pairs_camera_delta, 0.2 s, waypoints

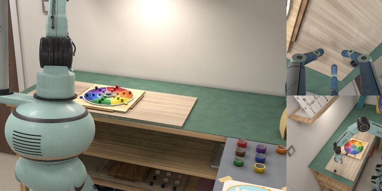R -445 -100 2045, -2 93 36, -96 -12 26, 50, tips 0 -39 147, 26 15 146, -26 15 147. Base. Camera 734, 2 -93 -36

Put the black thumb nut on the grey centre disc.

position x=-50 y=-4 z=+23 rotation rx=+0.5 ry=+2.2 rz=+1.2 grip=-6 thumb thumb_x=+0 thumb_y=+6 thumb_z=+0 index index_x=-1 index_y=-1 index_z=+0 middle middle_x=+1 middle_y=-1 middle_z=+0 | base forward=-1 left=+0 turn_left=+0.0
